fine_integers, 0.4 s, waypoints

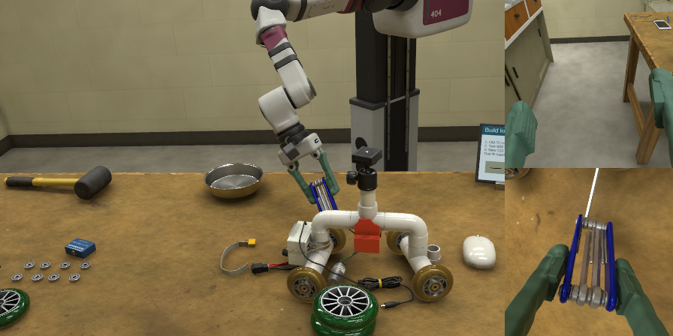R 262 -569 81, 50 14 -85, -72 -48 -50, 36. L 435 476 228, 71 -68 -21, -64 -74 21, 100. Camera 1127 -1279 669, -77 48 -42, 56 82 -9
26173,-56903,8081,-23574,13235,-5315,3610,43512,47580,22761,19955,-5636,14731,10000

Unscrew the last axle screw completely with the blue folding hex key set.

26706,-58140,8482,-23317,12332,-3035,0,43569,47474,22792,19966,-5648,14726,10000
